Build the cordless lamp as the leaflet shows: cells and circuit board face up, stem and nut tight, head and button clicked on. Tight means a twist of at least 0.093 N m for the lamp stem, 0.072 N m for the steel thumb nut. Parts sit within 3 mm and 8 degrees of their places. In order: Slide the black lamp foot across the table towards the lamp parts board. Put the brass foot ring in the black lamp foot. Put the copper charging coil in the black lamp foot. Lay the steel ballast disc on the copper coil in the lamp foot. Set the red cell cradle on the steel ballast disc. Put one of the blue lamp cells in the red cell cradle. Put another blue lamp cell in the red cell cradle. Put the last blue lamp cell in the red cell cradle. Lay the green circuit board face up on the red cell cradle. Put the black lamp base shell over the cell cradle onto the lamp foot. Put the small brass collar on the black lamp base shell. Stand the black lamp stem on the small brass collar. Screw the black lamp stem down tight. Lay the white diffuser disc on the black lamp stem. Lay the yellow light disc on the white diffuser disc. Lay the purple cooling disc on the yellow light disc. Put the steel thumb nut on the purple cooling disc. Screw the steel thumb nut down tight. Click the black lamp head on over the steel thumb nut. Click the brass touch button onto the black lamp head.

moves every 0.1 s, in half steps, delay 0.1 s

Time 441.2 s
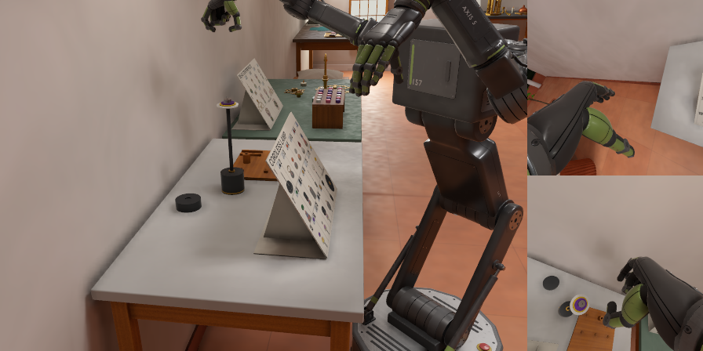C524 R466555630500600500406500533026t516518606i516576608m506543574r490540566l479539560e527540680 L551562486500600500582500558096t515512623i521394624m504394625r487393622l472396602e620570488

hold
hold
B501501500
B507507500
B516517500
B527527500
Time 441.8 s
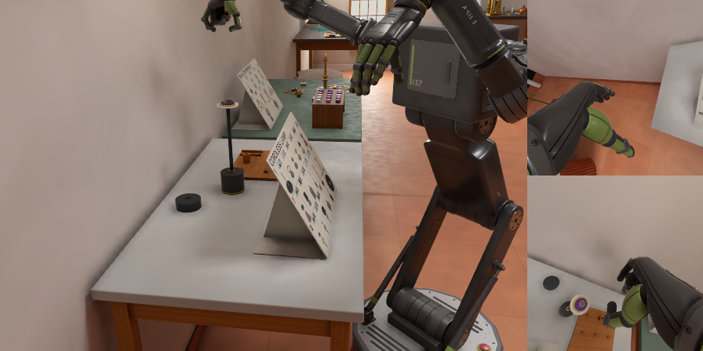C524 R466555630500600499406500533026t516518606i516576608m506543574r490540566l479539560e527540679 L551562486500600500582500558096t515512623i521394624m504394625r487393622l472396602e620571486

B535535500
B540540500
B541542500
B539539500
B533534499
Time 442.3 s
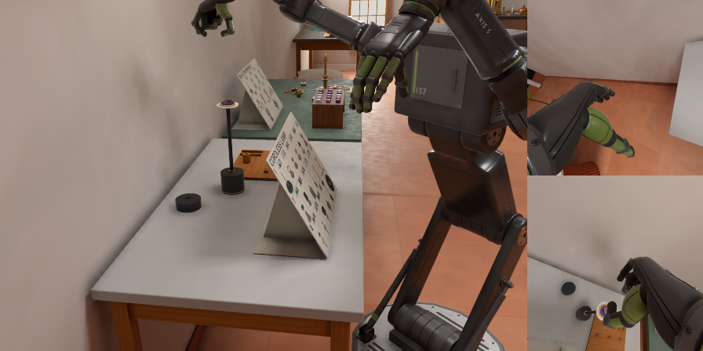C524 R461555601500600500406500533026t516518606i516576608m506543574r490540566l479539560e522539653 L547563457500600500582499558096t515512623i521394624m504394625r487393622l472396602e616571461

B524525499
B514514500
hold
hold
hold
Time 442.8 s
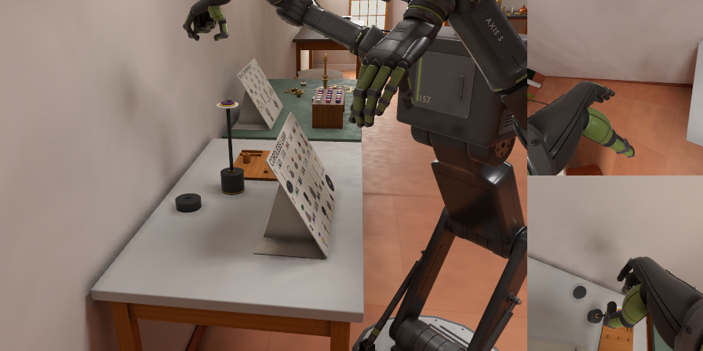C524 R459555586500600500406500533026t516518606i516576608m506543574r490540566l479539560e520540639 L544562442500600500582500558096t515512623i521394624m504394625r487393622l472396602e613570445

hold
hold
hold
hold
hold
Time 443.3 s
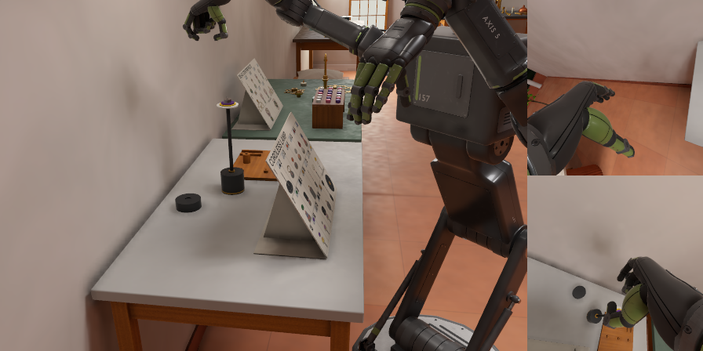C524 R459555587500600500406500533026t516518606i516576608m506543574r490540566l479539560e520540638 L544562443500600500582500558096t515512623i521394624m504394625r487393622l472396602e613571445

hold
hold
Rt500500501i500501502m500500501
Rt501496507i500506509m499501510
Rt502487515i502517516m498512532 L503500497
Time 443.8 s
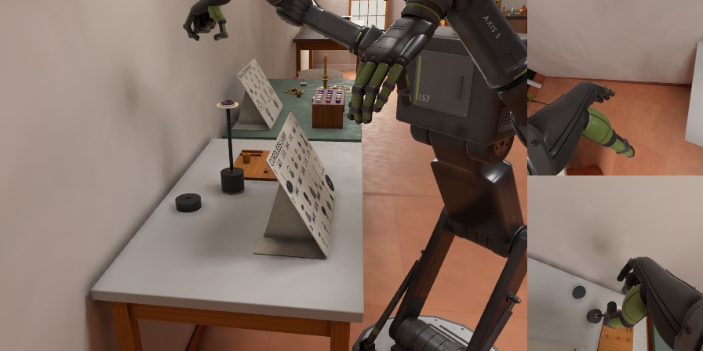C524 R459555588500600500406500533027t516518607i516576608m506543574r490540566l479539560e520540638 L544562444500600500582500558096t515512623i521394624m504394625r487393622l472396602e613570445

Rt501477516i505525514m499541547
Rt499475509i505520507m501554538
Rt500482502i506508501m502549518
Rt498492499i504504499m502528503
hold
